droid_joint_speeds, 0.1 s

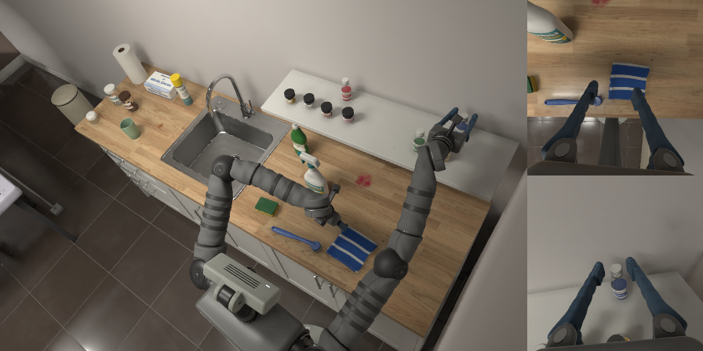R joints 101 5 -36 30 46 -61 27, 916 -186 1410, 96 7 -28, 7 -100 0, 44. L joints 129 20 -112 110 -99 86 56, 485 35 1113, 28 2 -96, -4 -100 -3, 68. Camera 1 -478 2527, 28 51 -81, 65 -73 -23

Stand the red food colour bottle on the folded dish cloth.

[0.00, 0.00, 0.00, 0.01, 0.00, 0.00, 0.00, 0.64, 0.30, 0.21, -0.04, -0.12, -0.16, 0.05, -0.32, 0.49]
